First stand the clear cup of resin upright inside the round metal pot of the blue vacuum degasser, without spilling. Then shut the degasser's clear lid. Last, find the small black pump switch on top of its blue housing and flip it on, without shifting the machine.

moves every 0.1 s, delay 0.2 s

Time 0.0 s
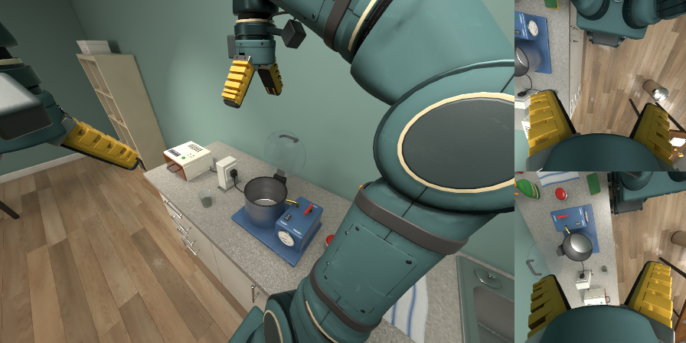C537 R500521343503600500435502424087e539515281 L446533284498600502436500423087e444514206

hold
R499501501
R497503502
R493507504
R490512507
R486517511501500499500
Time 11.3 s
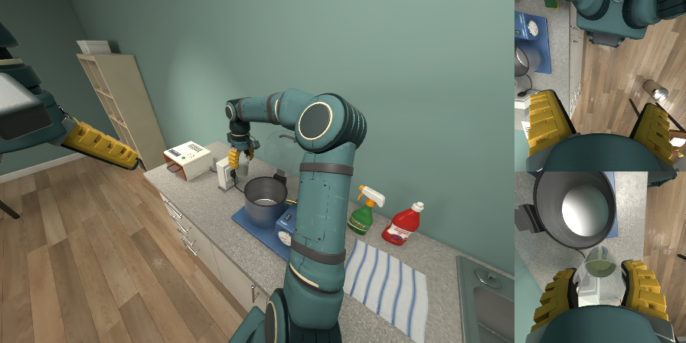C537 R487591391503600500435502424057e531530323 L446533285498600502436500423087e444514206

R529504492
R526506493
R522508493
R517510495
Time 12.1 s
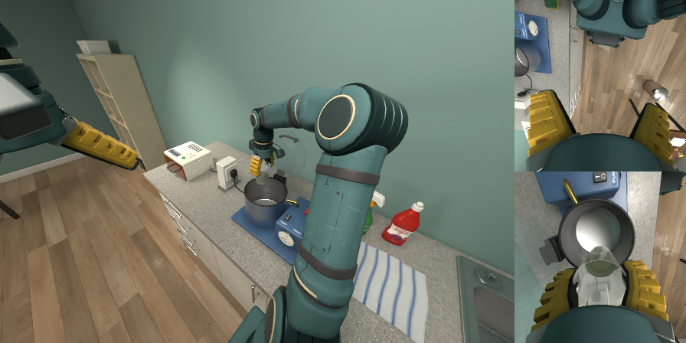C537 R506596386503600500435502424057e536524311 L446533285498600502436500423087e444514206

R501505500
hold
hold
hold
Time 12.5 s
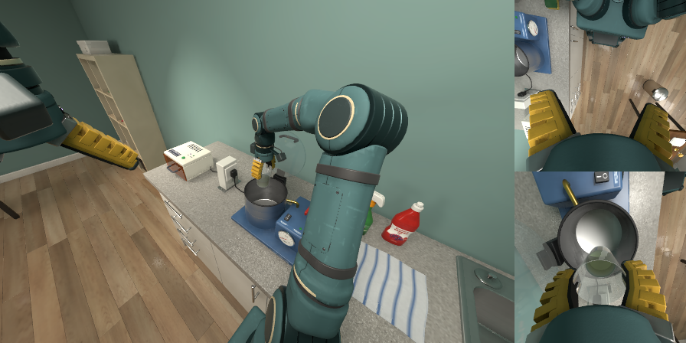C537 R507599386503600500435502424057e537524312 L446533285498600502436500423087e444514206

R500502500
R500504500
R500508500
R499512500
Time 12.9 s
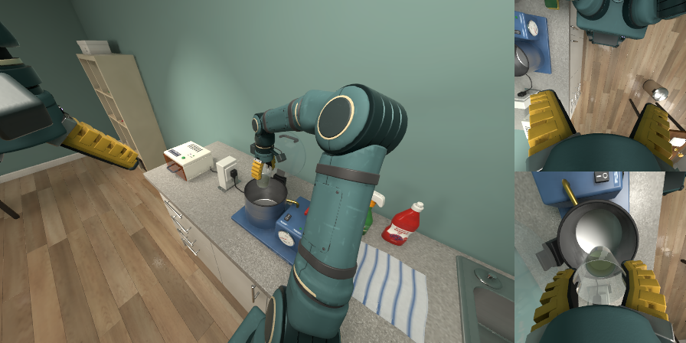C537 R507600386503600500435502424057e537525312 L446533285498600502436500423087e444514206

R499516500
R500518500
R500519500
R500519500
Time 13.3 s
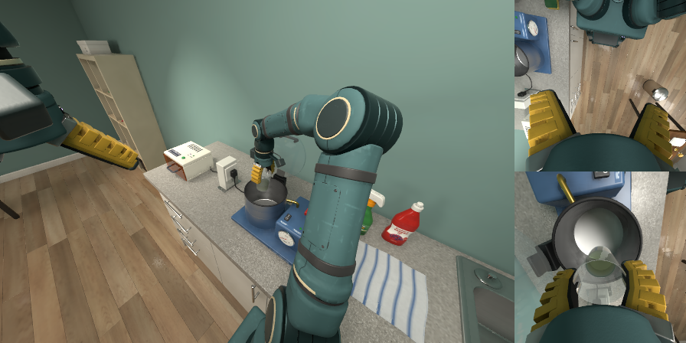C537 R506605386503600500435502424057e537526314 L446533285498600502436500423087e444514206

R500520500
R501521501
R501521501
R500521500e504507509
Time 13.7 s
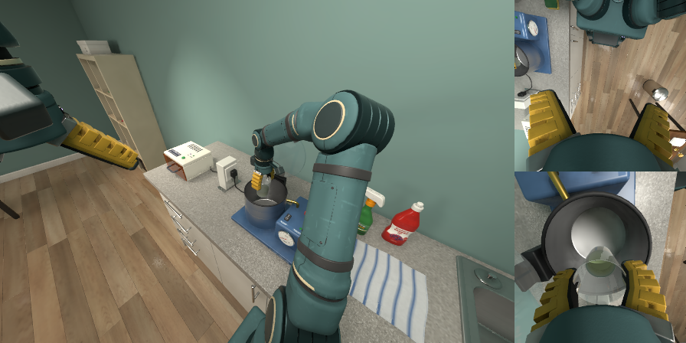C537 R506614386503600500435502424057e537528317 L446533285498600502436500423087e444514206

R500521500
R500521500
R500520500
R500519500
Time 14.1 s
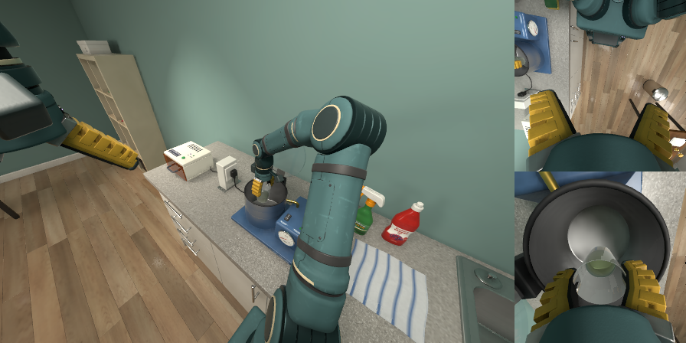C537 R507623387503600500435502424057e538531321 L446532285498600502436500423087e444514206

R501518500
R501518500
R501517500
R501516500
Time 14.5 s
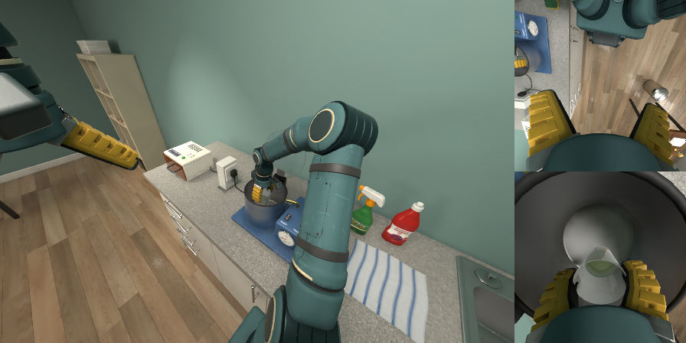C537 R507631387503600500435502424057e538534325 L446532285498600502436500423087e444514206

R500514500
R499513500
R499511500
R500510500
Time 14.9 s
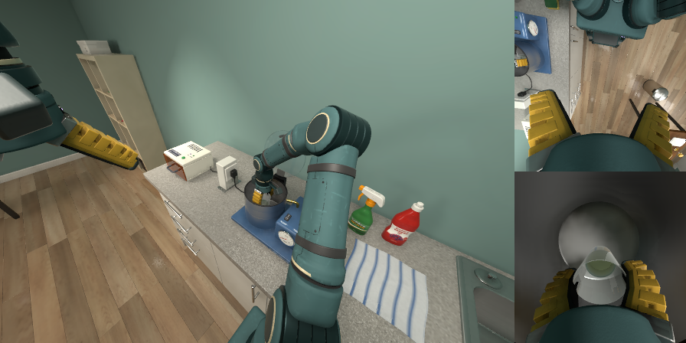C537 R507638387503600499435502424057e538537329 L446532285498600502436500423087e444514206

R500508500
R500505500
R500503500
R500502500
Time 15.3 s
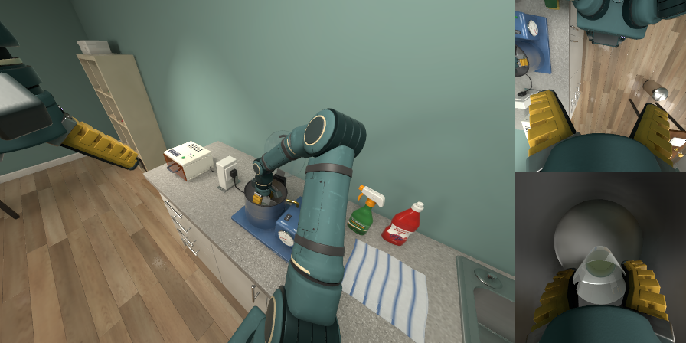C537 R507642387503600500435502424057e538539331 L446532285498600502436500423087e444514206

hold
hold
R500500500
hold
R500500500500500500514
R500500500500500500513
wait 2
